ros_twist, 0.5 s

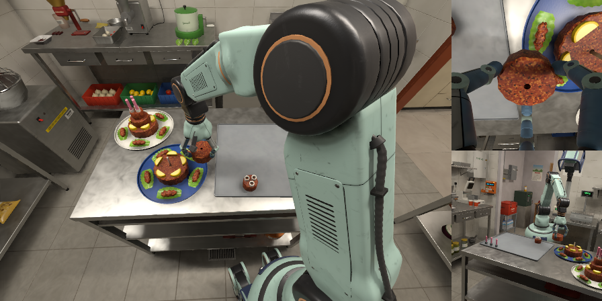R 456 132 994, 0 -1 -100, 79 61 -1, 77, tips 0 -45 146, 40 23 147, -41 24 147. Base. Head -20 52. Camera 45 185 1497, 59 -21 -78, -34 -94 0

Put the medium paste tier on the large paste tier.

twist: {linear: {x: 0.046, y: 0.204, z: 0.046}, angular: {x: 0.00, y: 0.00, z: 0.00}}
gripper: {position: 0.062}
thumb: {thumb_x: 0.000, thumb_y: 0.000, thumb_z: 0.000}
index: {index_x: 0.000, index_y: 0.000, index_z: 0.000}
middle: {middle_x: 0.000, middle_y: 0.000, middle_z: 0.000}
cmd_vel: {linear: {x: 0.000, y: 0.000}, angular: {z: 0.000}}
head: {pan: 0.00, tilt: 0.00}
